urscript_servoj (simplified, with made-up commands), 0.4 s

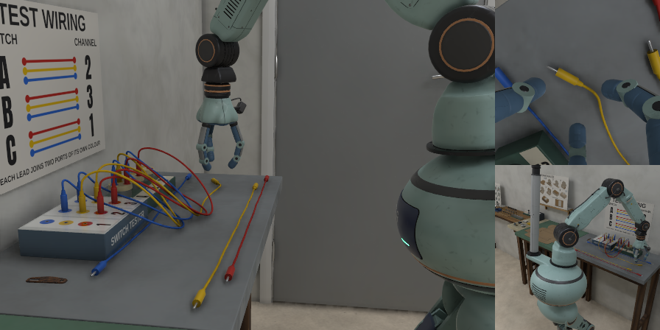R joints 28 38 98 4 35 -152, 451 -256 61, 2 -4 -100, -52 85 -5, 56, tips 0 -41 146, 30 17 150, -28 16 150. Torso joints 278. Base. Camera 224 885 308, 13 -97 -22, -99 -14 0
servoj([0.4852, 0.6599, 1.7069, 0.0685, 0.6165, -2.6549])
rq_move(155)
set_thumb([0.000, -0.041, 0.146])
set_index([0.030, 0.017, 0.150])
set_middle([-0.028, 0.016, 0.150])
set_torso([0.278])
set_base([0.000, 0.000, 0.0000])

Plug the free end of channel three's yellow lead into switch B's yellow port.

servoj([0.4885, 0.7060, 1.7060, 0.0750, 0.5713, -2.6765])
rq_move(181)
set_index([0.020, 0.011, 0.148])
set_middle([-0.018, 0.010, 0.148])
